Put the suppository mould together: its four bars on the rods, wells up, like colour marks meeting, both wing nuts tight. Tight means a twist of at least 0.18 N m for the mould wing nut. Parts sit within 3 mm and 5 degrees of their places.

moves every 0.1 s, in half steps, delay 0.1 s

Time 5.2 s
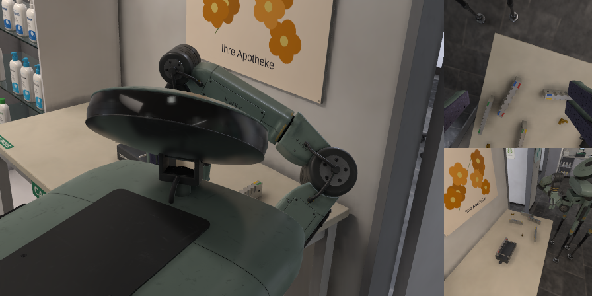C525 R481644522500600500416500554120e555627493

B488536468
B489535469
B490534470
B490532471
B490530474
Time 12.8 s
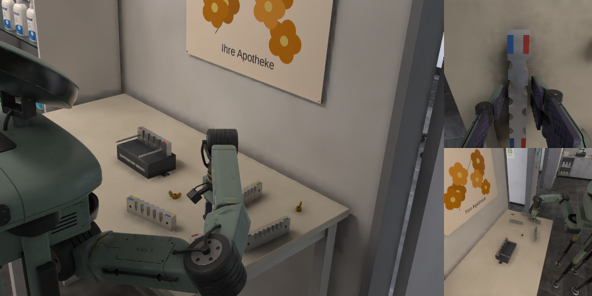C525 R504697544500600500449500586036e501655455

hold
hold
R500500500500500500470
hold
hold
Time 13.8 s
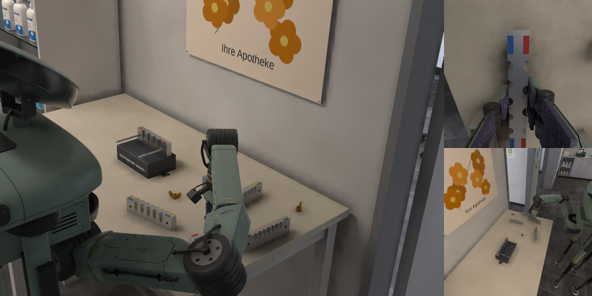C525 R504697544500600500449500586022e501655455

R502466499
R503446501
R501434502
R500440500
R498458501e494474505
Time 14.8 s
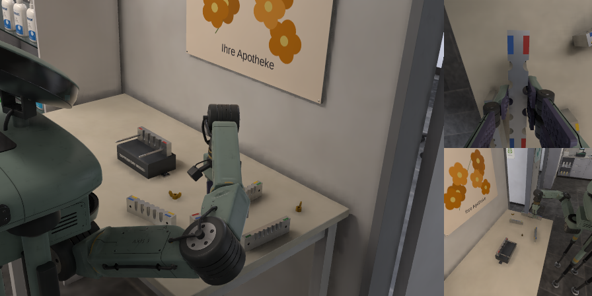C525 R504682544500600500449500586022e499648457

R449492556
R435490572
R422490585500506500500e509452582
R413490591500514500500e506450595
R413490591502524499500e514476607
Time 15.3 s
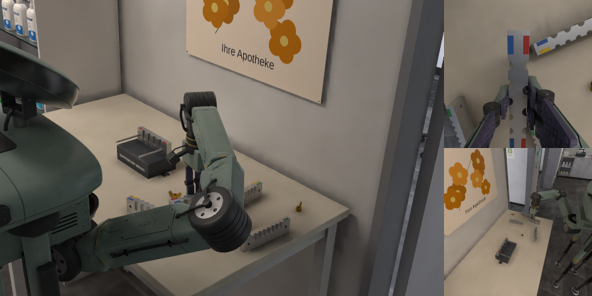C525 R489681561500600499451501587022e503640472

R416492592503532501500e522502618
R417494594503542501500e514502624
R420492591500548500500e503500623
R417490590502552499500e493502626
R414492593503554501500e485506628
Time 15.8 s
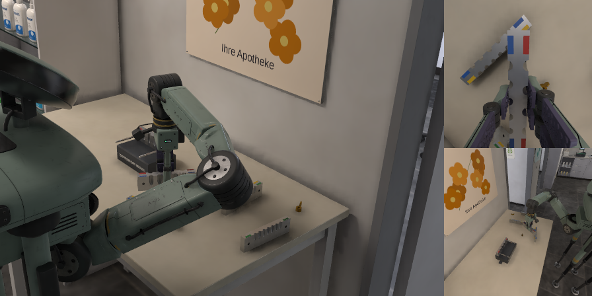C525 R467679585500600499484501599022e505637502

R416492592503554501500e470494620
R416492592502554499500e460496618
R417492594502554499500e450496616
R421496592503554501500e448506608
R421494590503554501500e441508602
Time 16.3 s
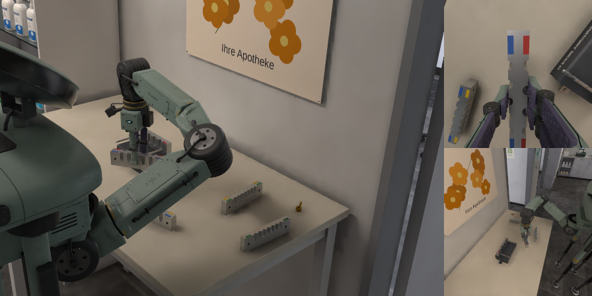C525 R445678609501600499531501595022e497636535

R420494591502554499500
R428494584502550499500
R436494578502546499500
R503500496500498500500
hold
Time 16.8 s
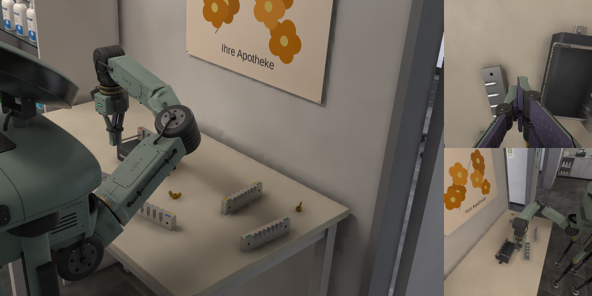C525 R428676629501600499567500574000e479635558

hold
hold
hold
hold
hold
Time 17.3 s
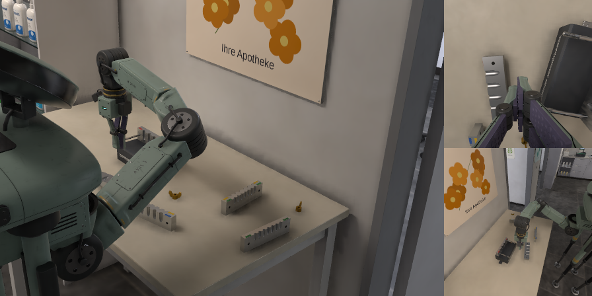C525 R431677625501600499560500580000e482636554

hold
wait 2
R499502498499500498540
R495510485494498492540
R489522468489494483540
R486528458485494478540
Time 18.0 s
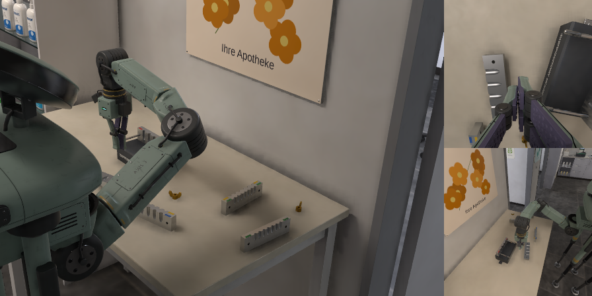C525 R431677623503600498560500580003e482635554

R485530456483494475540
R487528460484494477540
R488526466486494480537
R494516478492496488500
hold
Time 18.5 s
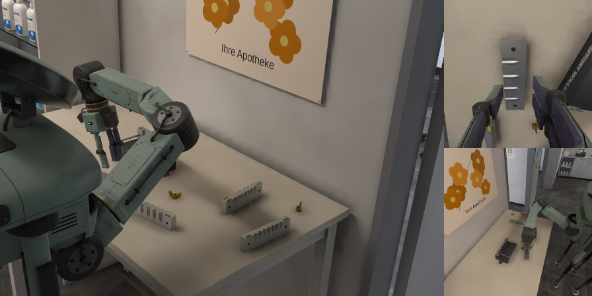C525 R427685613523596485555500583045e476633558

hold
hold
R500520500500500500496
R498540501
R501554502
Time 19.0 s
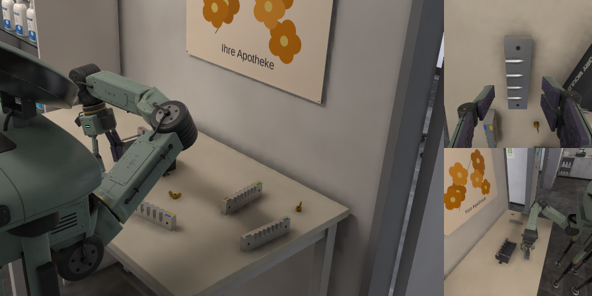C525 R427686612525596485554499584063e476633558

R501554502500500500494
R501544502
R498532501
R500516500
hold
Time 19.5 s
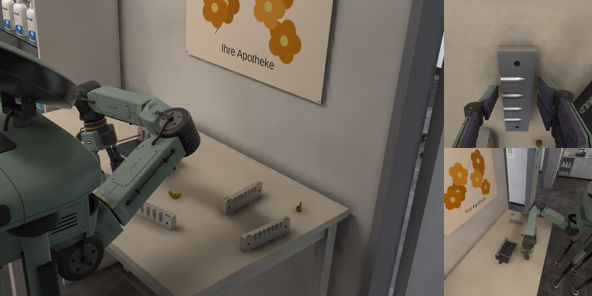C525 R427698612525596484555499584054e478638561

hold
R500498500500500500496
hold
R500500500
hold
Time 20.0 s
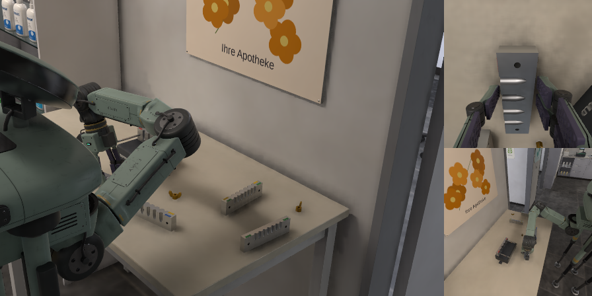C525 R427699612525596484555499584050e478638560

R500500500500500500460
R500500500500500500460
R500500500500500500460
R500500500500500500460
R500500500500500500490
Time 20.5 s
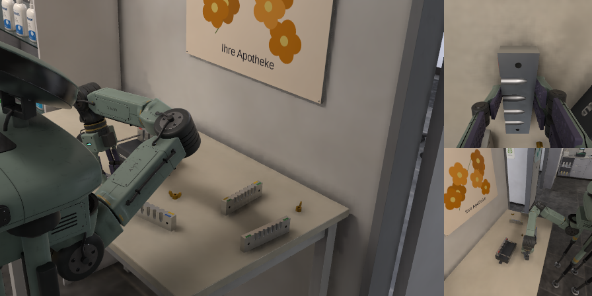C525 R427699612525596484555499584042e478638561

R500500500500500500490
R500496500500500500490
R500478500
R500454500
R497428499500500500500
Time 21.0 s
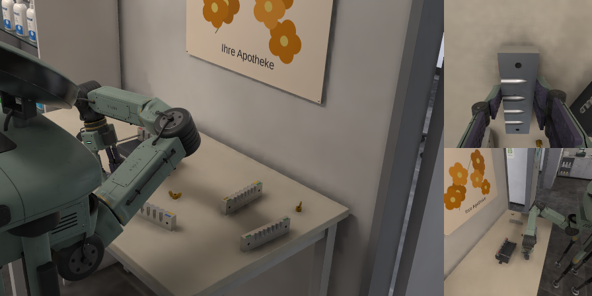C525 R427696612525596484555500584042e478638560

R496414497
R496424497
R499446498
R500472500
hold
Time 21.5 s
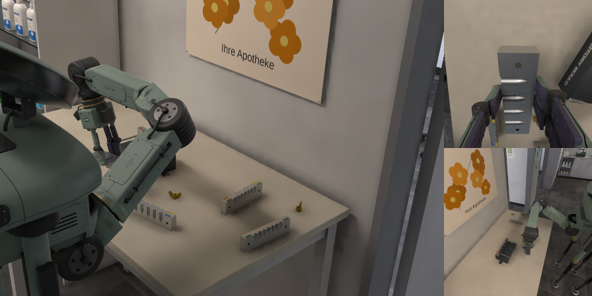C525 R427680612524596485555500584042e475631558

hold
hold
R495496507505510506500
R491492513513520514500
R486488520522530523500e535526490
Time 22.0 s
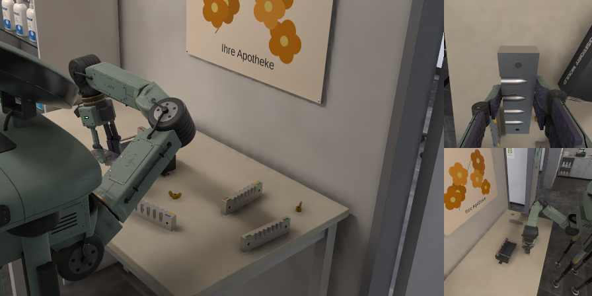C525 R426679613521597486558499581042e475631557

R481484525528538529500e544534485
R477484529529542532500e543530479
R475482530531542532500e542536482
R476482532535542530500e542538482
R475482535536542532500e541544484
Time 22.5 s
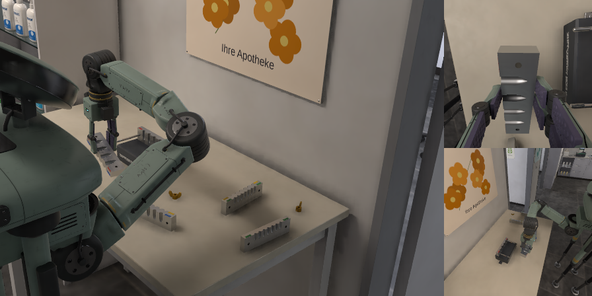C525 R420675620494599509583500556042e485638553

R475482535537538531500e538548486
R471482536541536529500e535540481
R472484538544534525500
R469486542547530524500
R466488548554526520500
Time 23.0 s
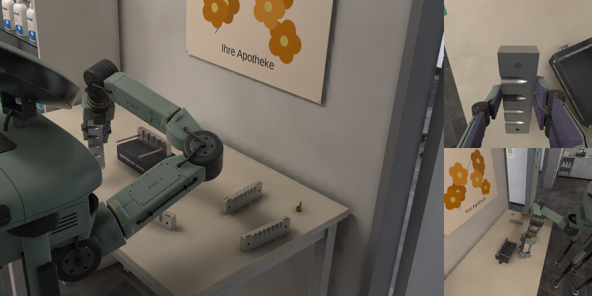C525 R413671630480585548596507527042e494647549

R463488552556522515500
R458492550558514509500e499516512
R457498548559510502500e490528529
R458508547559506498500e485538538
R465516542553504494500e483542542
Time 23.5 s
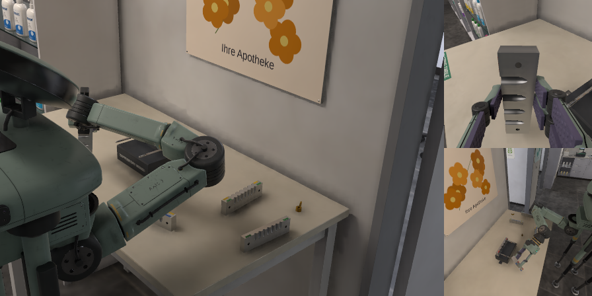C525 R404670643483548586599506516042e495651549

R475528526535502494500e487540533
R489538510516500497500e495534518
R498536501
R500528500
R500516500
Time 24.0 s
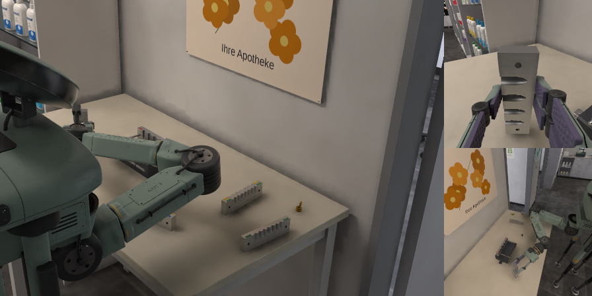C525 R399678647485529594599500516042e493660556

hold
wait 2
R500500500
R500504500
R500508500
R500508500
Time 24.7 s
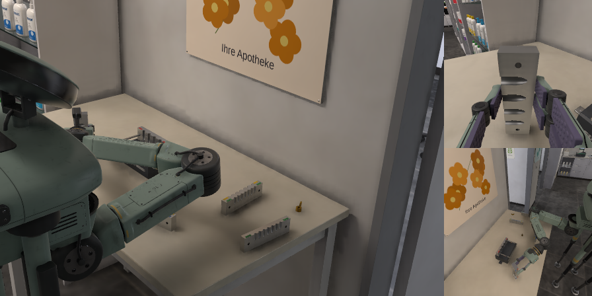C525 R399680648485530594599500516042e493662556

R500506500
R499504498
R500498500
hold
hold
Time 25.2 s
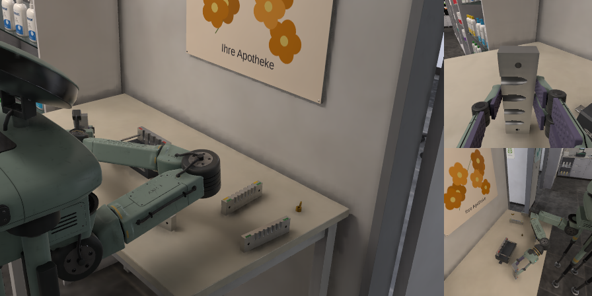C525 R399681648485529595599500516042e493663556

hold
hold
hold
R500500500500500500520
hold
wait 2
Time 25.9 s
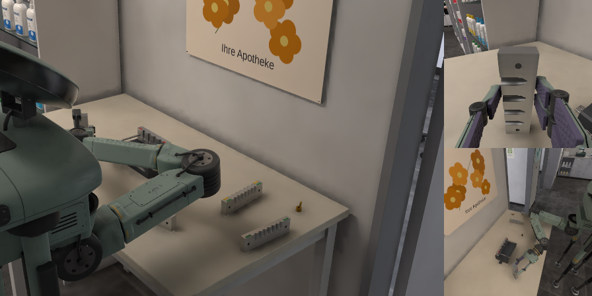C525 R399680648485530594599500516046e493663557

hold
hold
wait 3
R501496488
R506490471
R507484454499504498500
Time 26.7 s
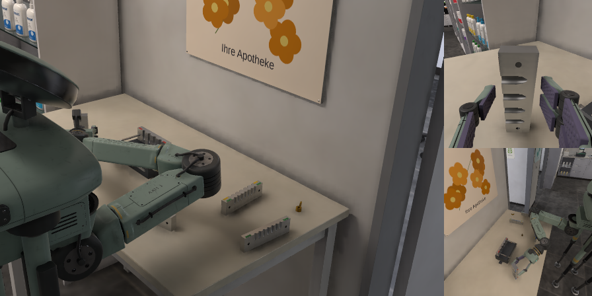C525 R399681647485530594599500516062e493663556

R504484449498510496500
R491486460492522493500e462450527
R477490476488538488500
R466490490484552486500
R462490496483558488494
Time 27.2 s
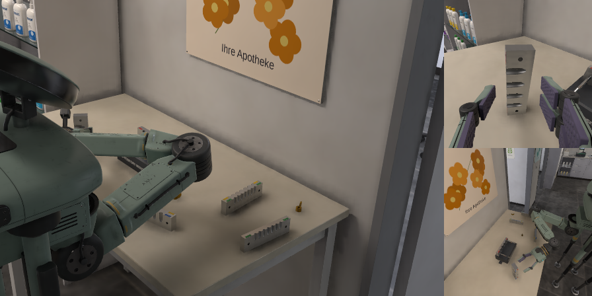C525 R398677637505535593600494497062e487654560

R462488501482560491500
R464490504482560495490
R464490509483560502500e357468544
R467494514487560504500e363442516
R471490519491560509500e367430496
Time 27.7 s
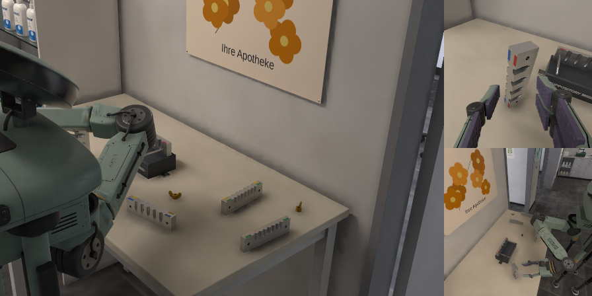C525 R389675638551548571585487449051e451644579

R477490520495560513500e381444489
R481492525499558516500e389464488
R482494527502558517500e389480488
R485496528503556516500e394496488
R489496528506556517500e394508488
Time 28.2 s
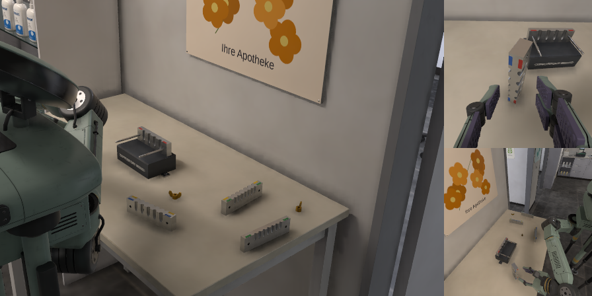C525 R384673644574558535548493412051e419632577

R494496525505548515500e404516487
R494496521505536511500e419522489
R495496513505522506500e445518492
R498498505504508503500
R502500504
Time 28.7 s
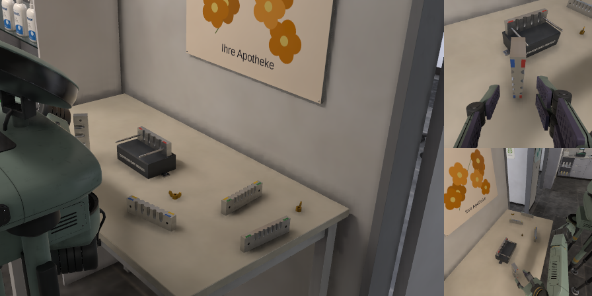C525 R382672649576564512516500401051e396636574

hold
hold
R502502499499500498500
R512512501501500493500
R521526503504500485500
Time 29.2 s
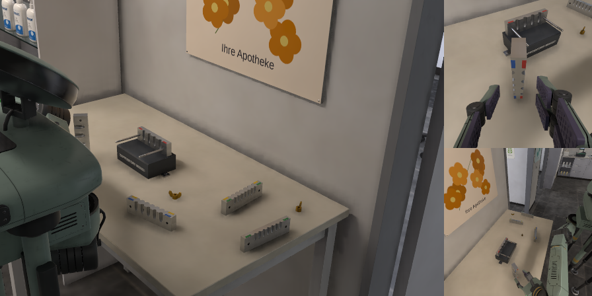C525 R382672649576564512516500401051e396637574

R531536505504500480500
R536536505503502483500e520514514
R541534507501502488500e535514516
R543532506500500496483e545508518
R536524505
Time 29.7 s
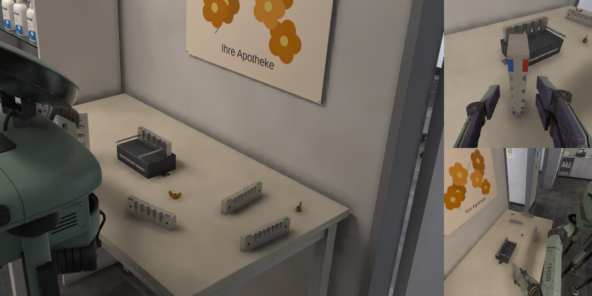C525 R391681651584553513516500401050e401639577

R526516503
R513508503
hold
hold
R500500500500500500494
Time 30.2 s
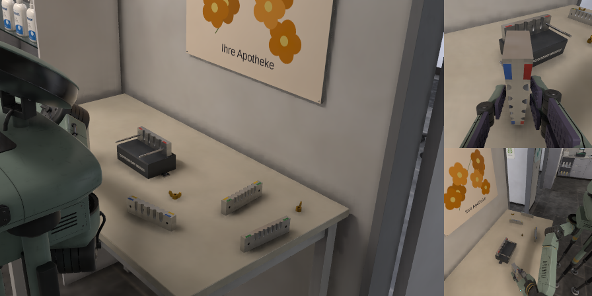C525 R396684651584553514516500401034e406639578

hold
hold
hold
R500500500500500500473
hold
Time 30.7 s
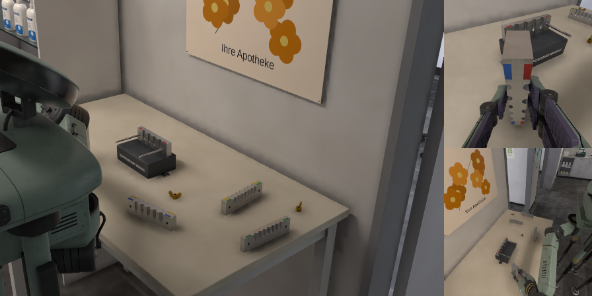C525 R396684651584553514516500401027e406639578

hold
hold
hold
hold
R500498500
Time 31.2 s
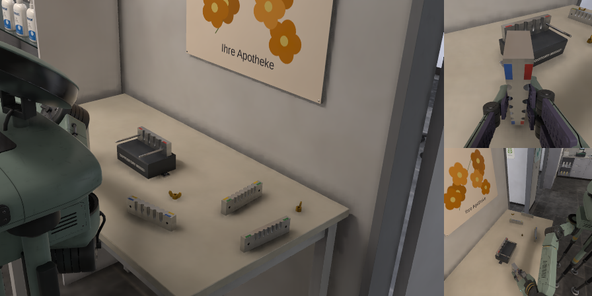C525 R396684651584553514516500401022e406639578

R500486500
R500470500
R501452497
R499444498
R500450500e489482487
R498464501e488484488
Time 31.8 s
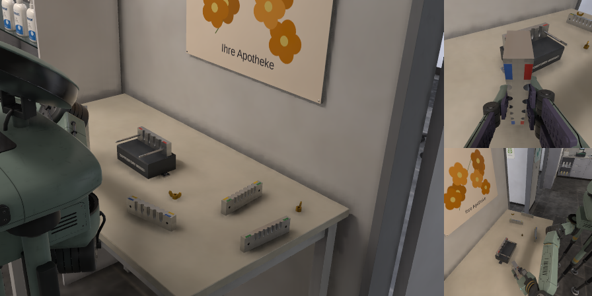C525 R396676651584553514516500401022e406636577

R497480499e492490493
hold
hold
hold
R505502496496492511500e537490502
